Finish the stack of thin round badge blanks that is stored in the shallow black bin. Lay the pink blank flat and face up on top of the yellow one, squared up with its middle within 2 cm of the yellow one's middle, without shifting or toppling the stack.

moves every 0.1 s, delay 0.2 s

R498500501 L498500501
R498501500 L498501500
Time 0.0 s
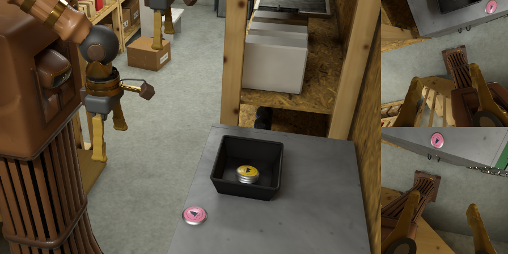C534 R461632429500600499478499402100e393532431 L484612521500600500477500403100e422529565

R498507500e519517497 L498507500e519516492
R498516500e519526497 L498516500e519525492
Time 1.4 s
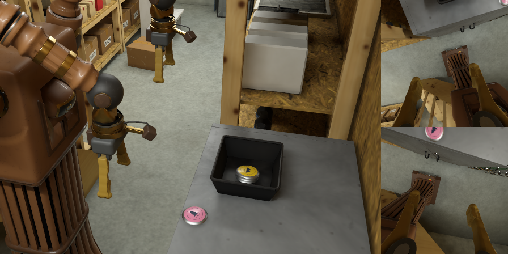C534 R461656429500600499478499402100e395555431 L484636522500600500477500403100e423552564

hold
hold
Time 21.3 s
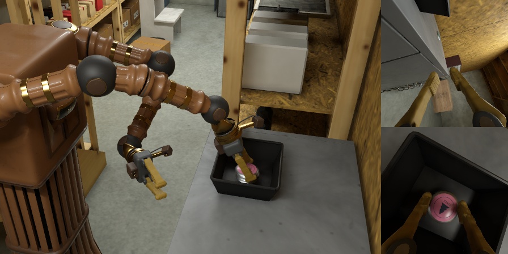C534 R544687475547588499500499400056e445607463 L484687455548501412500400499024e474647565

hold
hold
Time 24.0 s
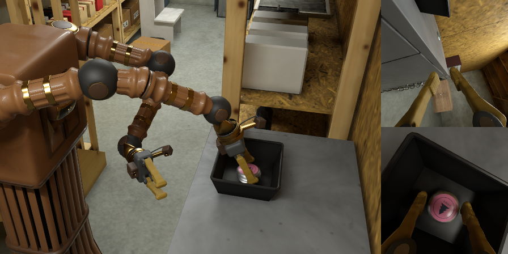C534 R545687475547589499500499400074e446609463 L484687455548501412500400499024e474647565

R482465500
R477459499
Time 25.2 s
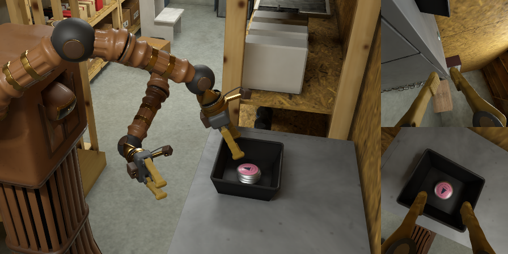C534 R534666475547588499500499400074e435586463 L484687455548501412500400499024e474647565

hold
hold
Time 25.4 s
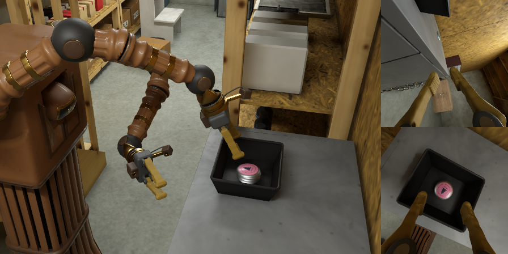C534 R534666475547588499500499400074e435586463 L484687455548501412500400499024e474647565

hold
hold
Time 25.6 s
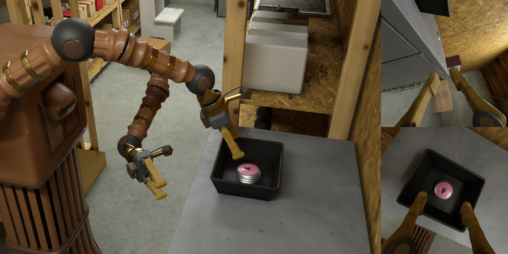C534 R534666475547588499500499400074e435586463 L484687455548501412500400499024e474647565

hold
hold
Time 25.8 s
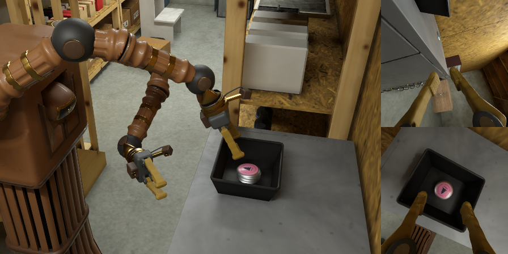C534 R534666475547588499500499400074e435586463 L484687455548501412500400499024e474647565

done
